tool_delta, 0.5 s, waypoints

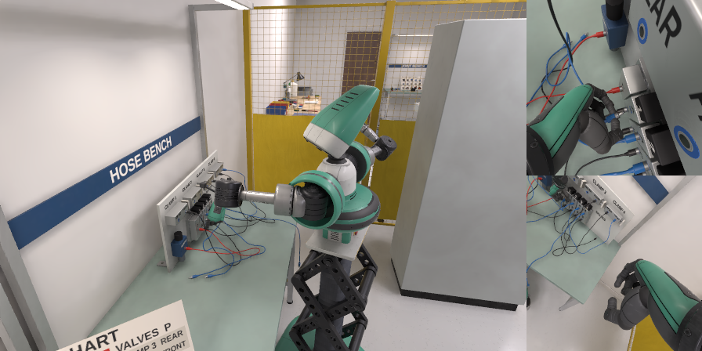R 280 502 1606, 0 100 0, -100 0 9, 11, tips 17 29 107, 18 65 108, 7 44 74, -10 41 66, -22 39 59. L -273 789 1249, -38 78 50, 10 -50 86, 1, tips 18 -35 106, 20 -57 107, 7 -45 63, -10 -43 55, -22 -42 50. Base. Camera 886, 0 40 92, 100 1 0

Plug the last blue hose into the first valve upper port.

R500500500500500500499t500500500i500500500m500500500r500500499l500499499 L500500500500500500499t501492496i501508495m500500500r500500500l501500501 B500500500
